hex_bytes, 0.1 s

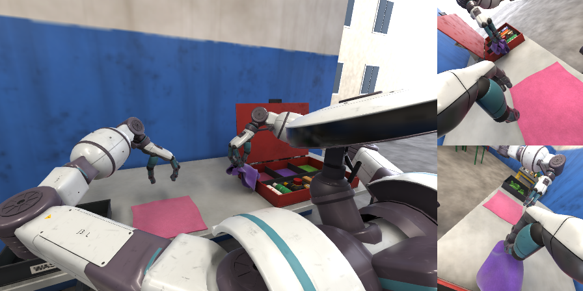R 108 364 946, 1 100 0, -91 1 -41, 0, tips 22 43 153, 30 54 152, 5 60 154. L -234 399 841, 0 100 0, -91 0 -42, 65, tips 21 -15 154, 30 -101 155, 6 -100 155. Base. Camera 1361, 1 28 96, 100 -2 0

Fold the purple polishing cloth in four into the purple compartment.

80B881857800800800FF3800800800800800800800800800800800800800800800738800800800800800800800800800800800800
